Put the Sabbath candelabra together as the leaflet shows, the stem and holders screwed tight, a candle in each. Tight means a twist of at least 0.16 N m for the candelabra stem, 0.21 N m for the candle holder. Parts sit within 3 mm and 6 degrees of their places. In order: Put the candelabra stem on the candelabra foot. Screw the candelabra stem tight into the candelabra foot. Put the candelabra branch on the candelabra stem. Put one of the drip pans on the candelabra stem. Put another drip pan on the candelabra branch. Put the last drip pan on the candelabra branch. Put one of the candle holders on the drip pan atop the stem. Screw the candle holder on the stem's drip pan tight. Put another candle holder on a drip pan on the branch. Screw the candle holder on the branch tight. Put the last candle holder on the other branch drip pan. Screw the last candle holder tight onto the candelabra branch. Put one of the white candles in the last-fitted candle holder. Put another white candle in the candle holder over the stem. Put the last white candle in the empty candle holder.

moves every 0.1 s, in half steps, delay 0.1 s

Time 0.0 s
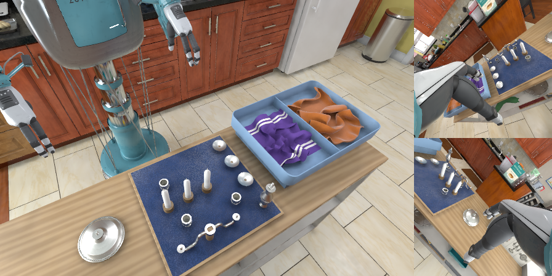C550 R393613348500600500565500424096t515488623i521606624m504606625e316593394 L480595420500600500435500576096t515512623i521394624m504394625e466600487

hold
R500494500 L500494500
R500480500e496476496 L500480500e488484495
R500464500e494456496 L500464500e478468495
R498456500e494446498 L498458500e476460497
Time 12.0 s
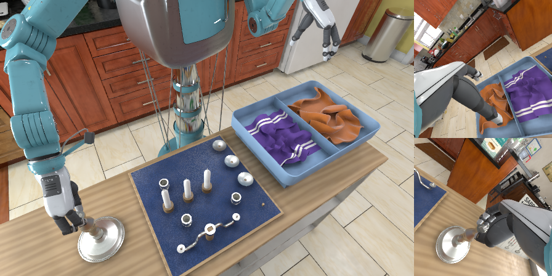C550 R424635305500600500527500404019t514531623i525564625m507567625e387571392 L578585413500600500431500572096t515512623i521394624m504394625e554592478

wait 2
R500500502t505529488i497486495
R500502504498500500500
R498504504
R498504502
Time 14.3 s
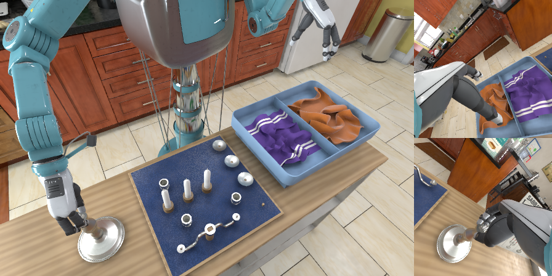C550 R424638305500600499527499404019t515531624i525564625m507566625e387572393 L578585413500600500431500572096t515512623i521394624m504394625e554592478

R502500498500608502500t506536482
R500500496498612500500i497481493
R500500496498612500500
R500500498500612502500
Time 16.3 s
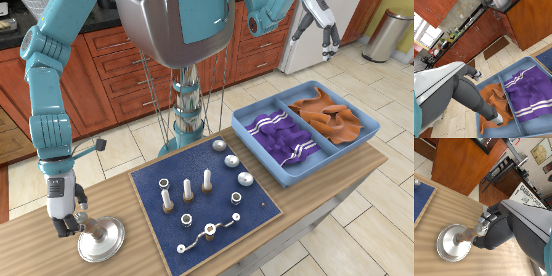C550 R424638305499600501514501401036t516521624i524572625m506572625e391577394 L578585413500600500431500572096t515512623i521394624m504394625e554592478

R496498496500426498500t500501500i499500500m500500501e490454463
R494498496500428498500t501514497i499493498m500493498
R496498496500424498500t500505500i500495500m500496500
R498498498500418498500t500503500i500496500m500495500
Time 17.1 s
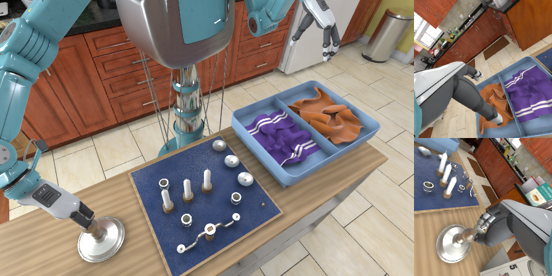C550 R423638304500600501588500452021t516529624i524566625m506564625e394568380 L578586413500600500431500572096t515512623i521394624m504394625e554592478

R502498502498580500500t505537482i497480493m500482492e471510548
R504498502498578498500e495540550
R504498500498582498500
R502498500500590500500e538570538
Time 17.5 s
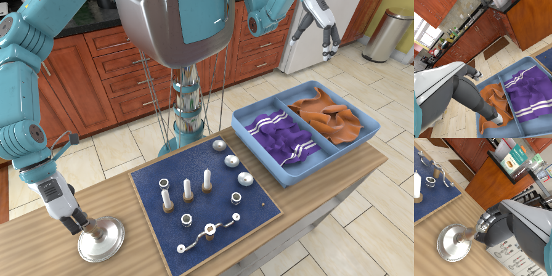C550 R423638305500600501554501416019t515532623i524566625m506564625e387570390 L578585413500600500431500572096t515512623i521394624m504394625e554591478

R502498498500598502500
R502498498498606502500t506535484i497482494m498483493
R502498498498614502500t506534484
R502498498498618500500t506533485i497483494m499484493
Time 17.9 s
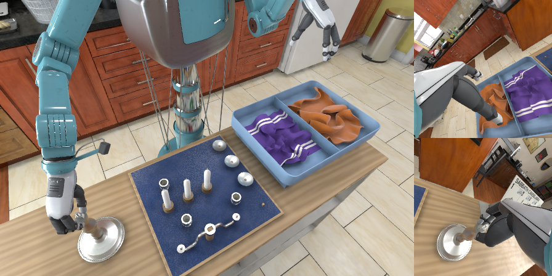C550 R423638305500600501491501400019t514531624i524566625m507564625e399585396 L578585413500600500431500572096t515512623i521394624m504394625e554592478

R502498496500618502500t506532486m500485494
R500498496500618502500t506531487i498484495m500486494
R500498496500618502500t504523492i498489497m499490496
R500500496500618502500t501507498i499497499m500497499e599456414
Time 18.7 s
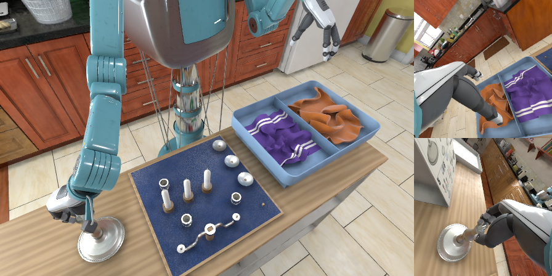C550 R424638304501600500400501502023t513528624i524567625m506566625e436586377 L578586413500600500431500572096t515512623i521394624m504394625e554592478

R498500502500384500500t500494500i500506500m500506500e393524577
R498500500500382500500t501493500
R498498498500382500500t501494500i500503500
R500498500500384498500t501498500i500500501
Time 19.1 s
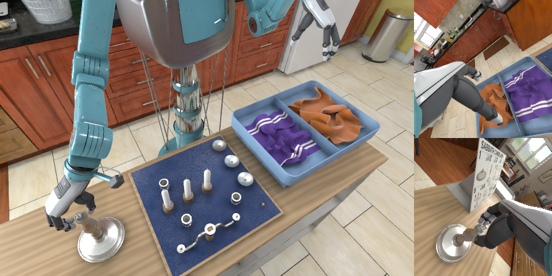C550 R424638305500600500430500428033t514523624i524572625m506571625e415592392 L578585413500600500431500572096t515512623i521394624m504394625e554592478

R500498500500386498500i500499500e391440517
R498500498498392498500
R496500498500398498500t500501500i500498500m500499500
R498498498500408498500t500506500i500493500m500493500
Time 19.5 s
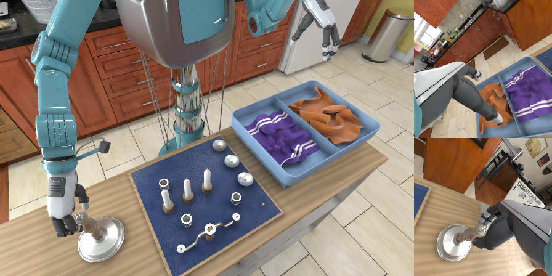C550 R424638305499600501496501400036t515521624i524572625m506572625e394581395 L578585413500600500431500572096t515512623i521394624m504394625e554592478

R496496496500418498500t500509500i500492500m500492500e477444459
R496498496500422498500t501512498i499495499m500494498
R496498496500420498500t502524492i498490496m500490495
R498498498500414500500t504534484i498483493m499484492
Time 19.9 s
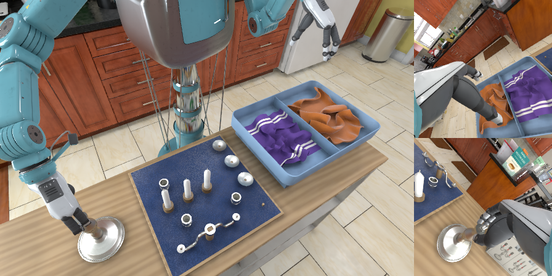C550 R423638305499600501563501422023t515528624i524567625m506566625e388569388 L578585413500600500431500572096t515512623i521394624m504394625e554592478

R500498498500418498500t503533484i498481493m499484492
R502496498498450498500t503533484i498479493m499482492
R502496498498482500500t503533484i497479493
Rm500483493
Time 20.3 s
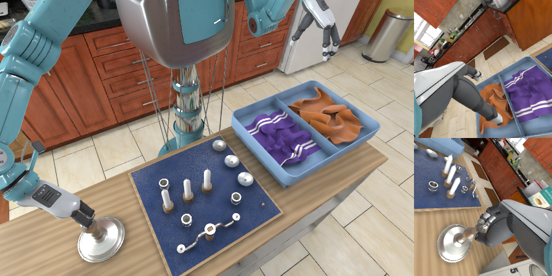C550 R423638305501600500593500464019t516532623i524566625m505565624e397569378 L578585413500600500431500572096t515512623i521394624m504394625e554592478

Rt503534484
R502496500500508500500
R500498500500540500500e470508536
R500498500500572502500
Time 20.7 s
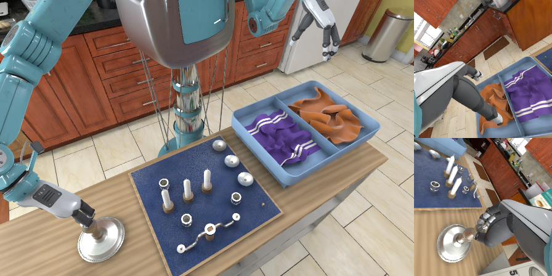C550 R423638305500600500593500463019t516531623i525565625m505564624e397569378 L578585413500600500431500572096t515512623i521394624m504394625e554592478

R502498502500586500500e458516565
R504498502498586498500e488542565
R502498500498588498500e510554558
R502498500500594500500
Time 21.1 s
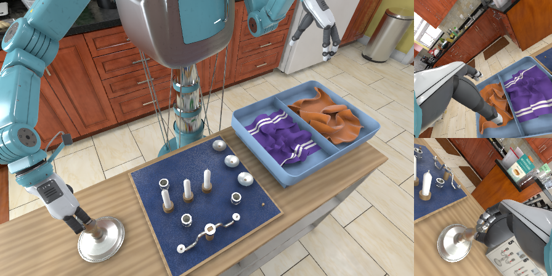C550 R423638305500600501559501419019t515531623i525565625m506564624e390573390 L578585413500600500431500572096t515512623i521394624m504394625e554592478

R502498500500600500500e556570537
R502498498498608500500
R502498498500614502500
R502498498500618502500
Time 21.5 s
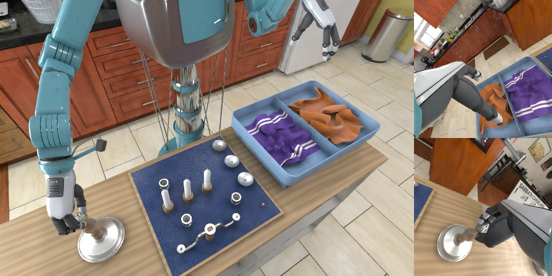C550 R424638305501600500492500400019t515531623i525565625m506564624e401587398 L578585413500600500431500572096t515512623i521394624m504394625e554592478

R500498498500618502500
R500498498500618502500t504534484i496482493m500484493e611506443
R502498498502618502500t504532486i497483494m500485494
R500498498502616502500t502516495i498492498m500493498
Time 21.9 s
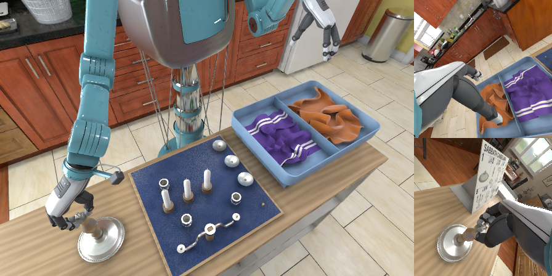C550 R424638305501600499420501441019t514531623i524565625m506564624e424594391 L578585413500600500431500572096t515512623i521394624m504394625e554592478

R500498498502616502500t501500500i501500500m499500500
R500498500502558502500t501500500i500502500m500501500
R500498502502468502500t502500500i500503500m500502500
R500500504500404500500t502499500i500503500m500502500e429552577
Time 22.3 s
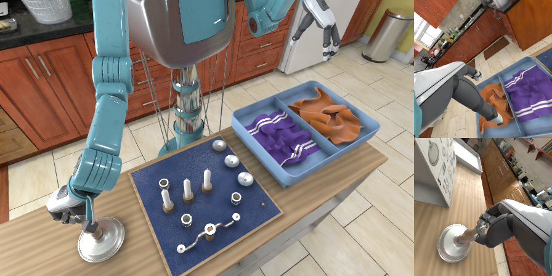C550 R424638304501600499400501507022t513529624i525565625m505565625e441586376 L578585413500600500431500572096t515512623i521394624m504394625e554592478

R500502506502384500500t501499499i500504500m500503499
R500502504502382502500t500494499i500505500m500506500
R500502502502382500500t500493500m501504500
R500502502502380500500t500495501m501503501e381480547
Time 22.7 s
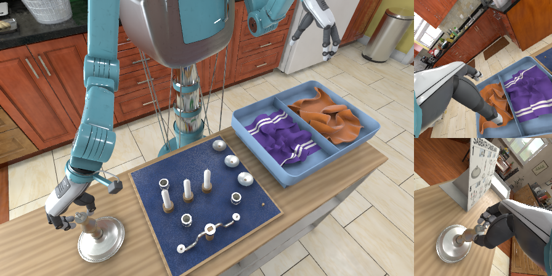C550 R424638305500600499422499437029t515525623i525570625m505569624e424594392 L578585413500600500431500572096t515512623i521394624m504394625e554592478

R500502504502380500500t500498501i499501501
R500502504502386500500t500501501
R498502500500392498500
R498502500502398498500t500505500i500496500m500496500
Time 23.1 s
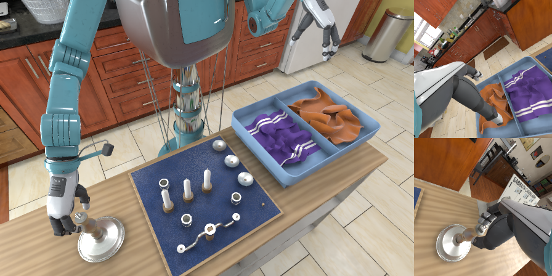C550 R424638305499600500496500400037t515520624i524572626m506572625e400587398 L578585413500600500431500572096t515512623i521394624m504394625e554592478

R498502500502406498500t500506500i500494500m500490500
R496500500502412500500t500506500i500494500m500495500e487454453
R496500500500412500500t500505500i500494500m500495500
R500500500500408498500t500505500i500497500m500500499
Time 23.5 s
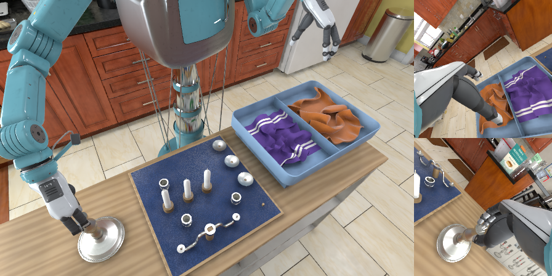C550 R423638305499600500560501420026t515526625i524567626m506566626e390573390 L578585413500600500431500572096t515512623i521394624m504394625e554592478

R500500500500424498500t500501499i500497499m500498499
R500498500500490498500t501516495i499490497m500491497
R500500500502558500500t503531487i497483494m499484493e471510544
R500500504500588500500t504536484i497481493m499483492e476536570
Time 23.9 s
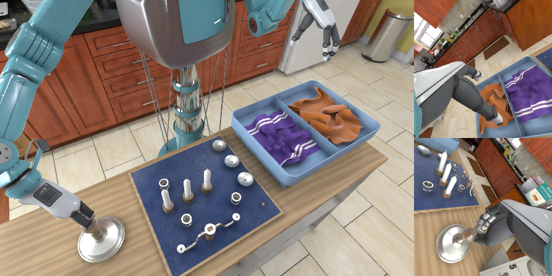C550 R423638304500600500588500452022t515528624i524565626m506565625e395571382 L578586413500600500431500572096t515512623i521394624m504394625e554592478

R500498502498594500500t506538481i497480492m499482491e500552568
R500498500500596500500t507538482
R500498500500600500500t507536483e543562543
R502498498498606500500t507535484i495482493m499483492
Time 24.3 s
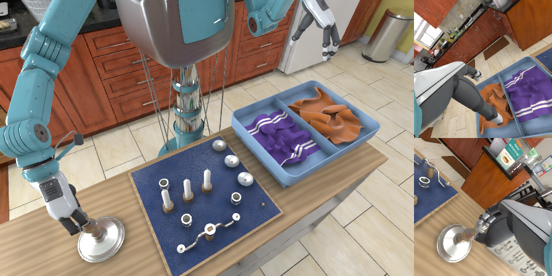C550 R423638305500600501540501408018t514531624i526564625m506564625e394580395 L578585413500600500431500572096t515512623i521394624m504394625e554591478

R502498498498612502500t506531486i495484494m499484493
R502498498500616502500t506528488i496485495m499486494
R500498498500618502500t506527490i498486496m499487495
R500498498500618502500t506526490m499488495
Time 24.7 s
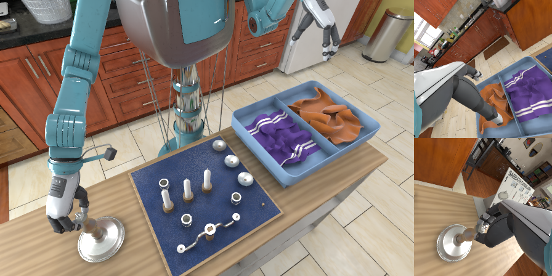C550 R424638305501600500463501407019t514530624i524564625m506564625e412593398 L578585413500600500431500572096t515512623i521394624m504394625e554592478

R500498498500618502500i498487496m500489496
R502500498500618502500t503519494i498490497m500492497
R500500498500616502500t501507498i499497499m500497499
R502498498500600502500t500499500i500501500m500501500
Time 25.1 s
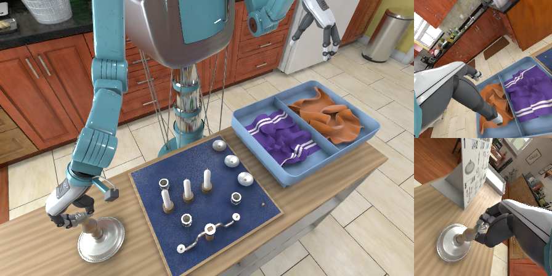C550 R424638305501600500406501467020t514529624i525564625m506563625e436593386 L578585414500600500431500572096t515512623i521394624m504394625e554592478

R500498498500524502500i500502500e509484477
R500500500500438502500t501499500i500502500m500502500
R500500502500392502500t501498500i500503500m500502500
R500500502500382500500t500495500i500506500m500506500
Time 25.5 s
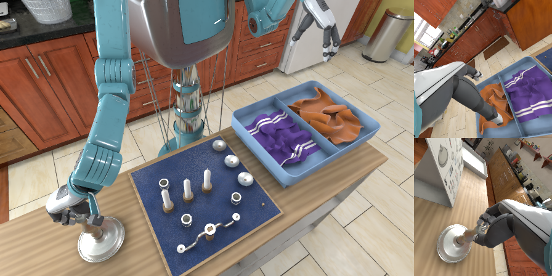C550 R424638304500600499400500496024t514527624i525565625m506565625e439590381 L578586413500600500431500572096t515512623i521394624m504394625e554592478

R500500500500382500500t501493500i499506500m500507500e396518571
R500500500500382500500t501495500m500505500
R500498500500382500500t501498500m500502500
R500496500500382500500
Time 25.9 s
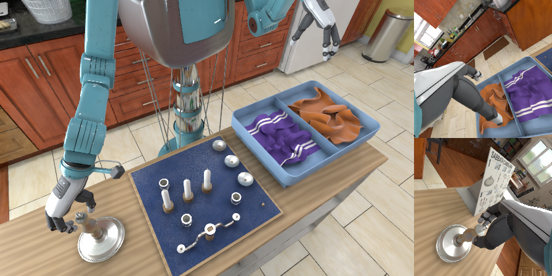C550 R424638305500600500445500417036t515521624i524572625m506572625e419595396 L578585413500600500431500572096t515512623i521394624m504394625e554591478

R500498500500386500500t500501500
R498500500500392498500t500502500i500498500m500499500
R498498500500398498500t500507500i500492500m500493500
R498496498500402498500i500494500m500495500
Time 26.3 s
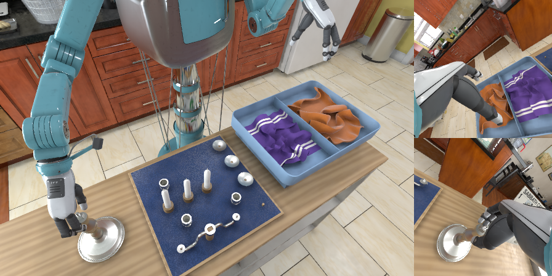C550 R424638305499600501523501403036t515521624i524572625m506572625e397584397 L578585413500600500431500572096t515512623i521394624m504394625e554591478

R498498496500404498500t501513497i499494498m500494498e498460442
R498500496500404498500t500501500i500499500m501500500
R500500498500408498500
R500496498500438498500t500513496i499492498m500494498
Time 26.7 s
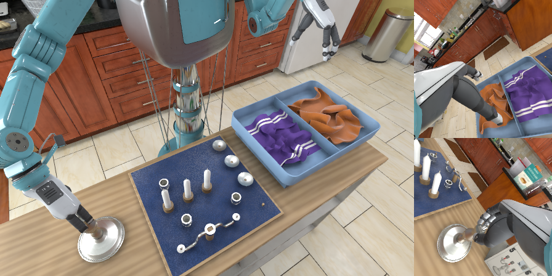C550 R423638305499600500580501441023t516529623i523567625m506567624e395574385 L578586413500600500431500572096t515512623i521394624m504394625e554592478

Rt502530489i498484495m499485494
Rt504538482i497480492m499482492
hold
Rt503537483i497479493m499482493
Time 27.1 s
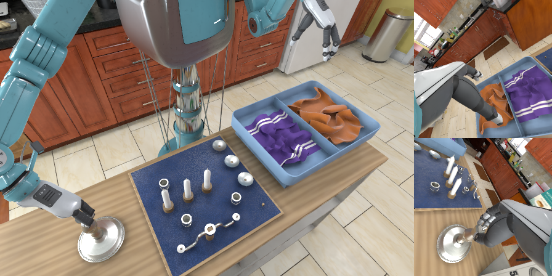C550 R423638305500600500594500465020t516530623i524565625m506565624e400572378 L578585413500600500431500572096t515512623i521394624m504394625e554592478

hold
hold
R500496498t503536482i498481492m499483492
Rt503533485i498483493m499485493
R502496498498498500500t502531487i498484494m499486494
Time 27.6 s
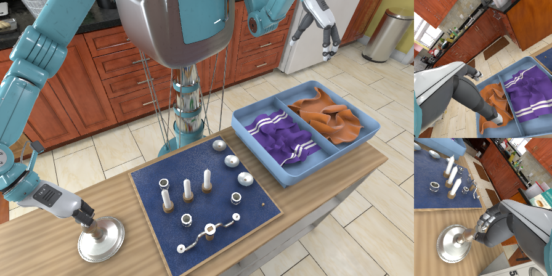C550 R423638305500600500593500464019t516530624i524564625m507564625e400572378 L578585413500600500431500572096t515512623i521394624m504394625e554592478

Rt502529488i497485495m499487494
R500496500500500500500i497486495
R500498500500520500500t501528489m499488495
R502498500500560500500t501527489
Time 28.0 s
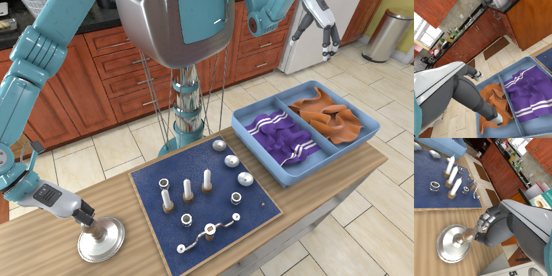C550 R423638305500600500593500463020t516530624i524564625m507564625e400572378 L578585413500600500431500572096t515512623i521394624m504394625e554592478

R504498502500590500500e473544580
R502500502500602500500e501562582
R500500500500604500500t504529488m499487494
R500500500500608500500t505531487i498485495m499486494e545562553
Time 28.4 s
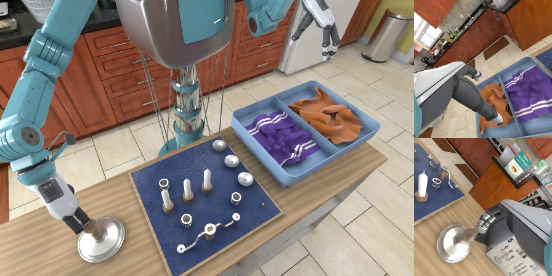C550 R424638305500600501553501415020t514530624i524564625m506564625e395580392 L578585413500600500431500572096t515512623i521394624m504394625e554592478

R500500500498612500500
R500500500498616500500
R500500500500618502500
R502500500502618502500
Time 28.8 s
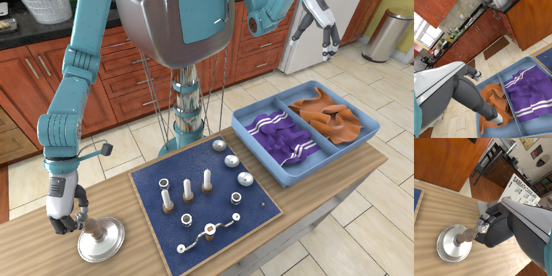C550 R424638305501600500475500403019t515530624i524564625m506564625e409593400 L578585413500600500431500572096t515512623i521394624m504394625e554592478

R502500500502618502500
R502500500500618502500
R502500500502616502500t503525491i498488496m500489495
R502500500502616502500t501510498i499495499m500496499
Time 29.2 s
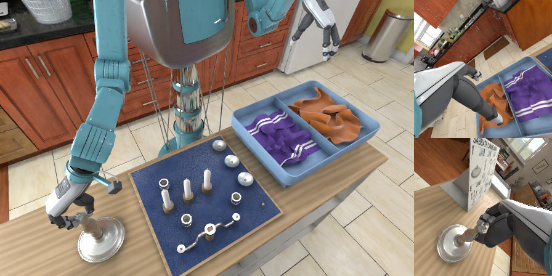C550 R424638305501600499411501455019t515530624i524563625m506564625e434596391 L578585413500600500431500572096t515512623i521394624m504394625e554592478

R502500500502606502500t500499500i500501500m500501500
R502500500502532502500i500502500m500501500
R502500502502444502500t501499500i500502500m500502500e467536546
R502502504502396500500t501498500i500503500m500502500
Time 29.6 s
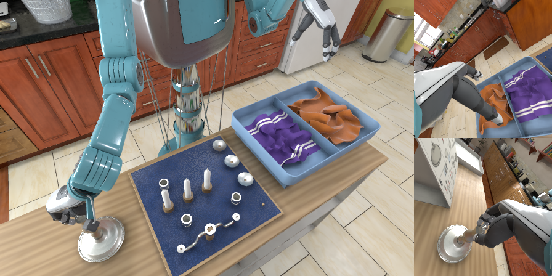C550 R424638304500600499400500497023t514527624i524565625m506566625e446586377 L578586413500600500431500572096t515512623i521394624m504394625e554592478

R502502504502384500500t500495500i500505500m500505500
R500502502502382500500t500493500i500506500m500506500
R500502502500382500500t500495500m500504500e390510561
R498500502500382500500t500498500
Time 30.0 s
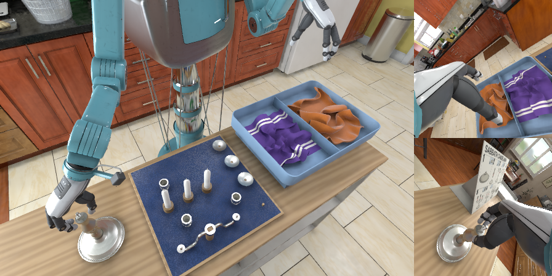C550 R424638305500600500435500424034t515522624i524570625m506572625e430596394 L578585413500600500431500572096t515512623i521394624m504394625e554591478

R498500502500382498500
R498500500502384498500
R498502500502388498500t500502500i499499500m500499500
R498500500500392498500t500508500i499493500m500493500
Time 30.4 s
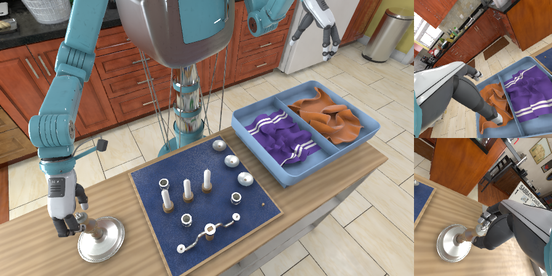C550 R424638305499600500503500400036t515521624i524572625m506572625e405591399 L578585413500600500431500572096t515512623i521394624m504394625e554592478

R496500500500396498500t500506500i500494500m501495500e459442450
R496500498502398498500t501514497i499493498m500494498
R500500496502396498500t500501500i500498500m500501500
R498498496500428498500t500501500m500499500
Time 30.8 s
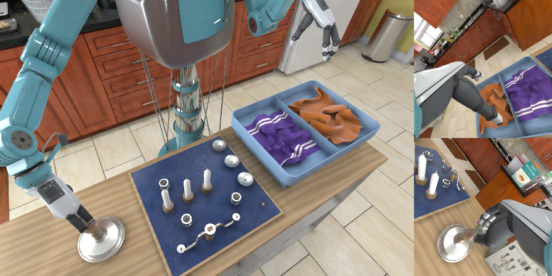C550 R424638305499600501578501438022t516529624i524565625m506567624e396578389 L578585413500600500431500572096t515512623i521394624m504394625e554592478

R500496498500508498500t500515496i499492499m500492498
R500500502500576500500t502532488i498484495m499485494e486540565
R500500504500602500500t504535485i498483494m499485494e495556580
R500500500500606500500t506537482i497482492m499484492
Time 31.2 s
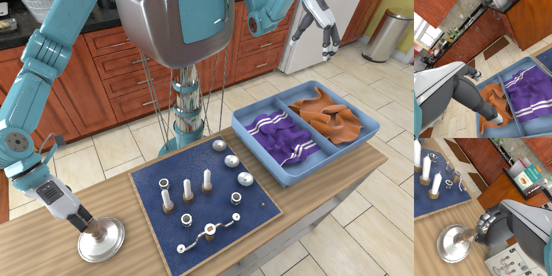C550 R424638305500600500569501427020t514530624i524564625m506565624e397578388 L578585413500600500431500572096t515512623i521394624m504394625e554591478

R500500500500608500500m500483492e543558551
R500500500498614500500t507535483i497482493
R500500498498618500500
R500500498500618500500
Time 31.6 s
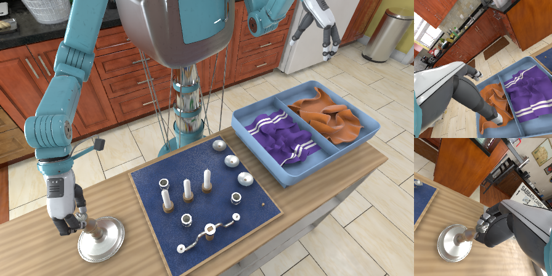C550 R424638305501600500496500400019t515531623i524565625m506565624e405590399 L578585413500600500431500572096t515512623i521394624m504394625e554592478

R502500498500618502500
R502500498500618502500
R502498498500618502500t505534484m499484493
R500498498502618502500t504527489i497485495m499487495
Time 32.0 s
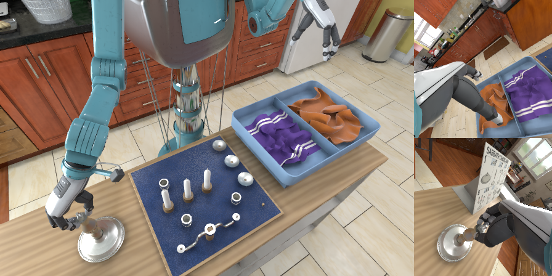C550 R424638305501600500430501429019t515531623i525564625m506565624e429597395 L578585413500600500431500572096t515512623i521394624m504394625e554592478

R500500498502618502500t501511497i499494499m500495499
R500500498502608502500t500499500i500501500m501501500
R500500500500532502500m501502500
R500500502500444502500t501499500i500502500m500502500e469538548
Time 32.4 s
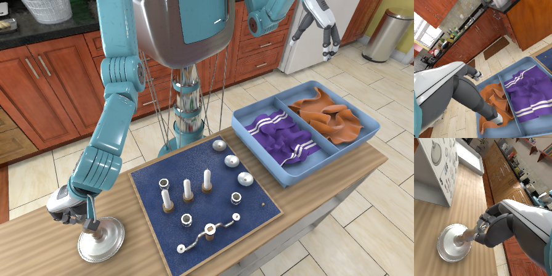C550 R424638304501600499400501504021t514529624i525565625m506565624e446586377 L578585413500600500431500572096t515512623i521394624m504394625e554592478

R500500504500396502500t501499500i500503500m500502500
R500500504502384500500t500495500i500506500m500505500
R500500500502382500500t500493500m500506500e404532574
R500498498500382500500i499503500m500503500
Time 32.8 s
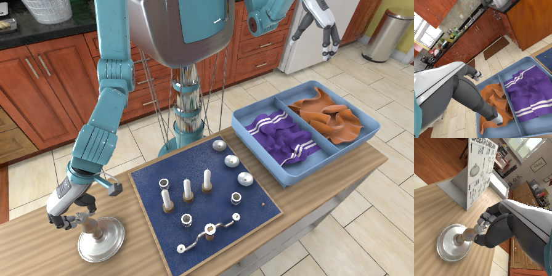C550 R424638305500600500420500440030t515525624i525570625m506570624e436595391 L578585414500600500431500572096t515512623i521394624m504394625e554591478

R500500500500382500500t500497500i499501500
R498500502500382498500
R498500500500382498500m501500501
R498500498500384498500t500502501i500499501m501499501
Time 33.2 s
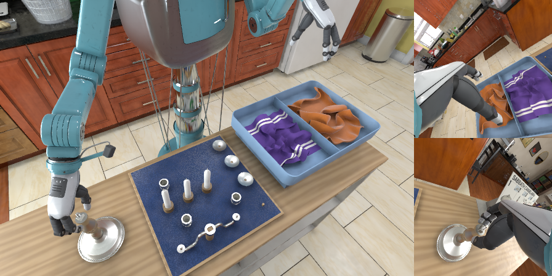C550 R424638305499600501493500400036t515521624i524571625m506572624e413594400 L578585413500600500431500572096t515512623i521394624m504394625e554592478

R498500498500390498500t500508500i500493500m500494500
R498498498500394498500t500505500i500495500m500495500
R498498498500396498500t501512497i499494498m500494498e494452432
R498498496500396498500t500501500i500498500m500498500
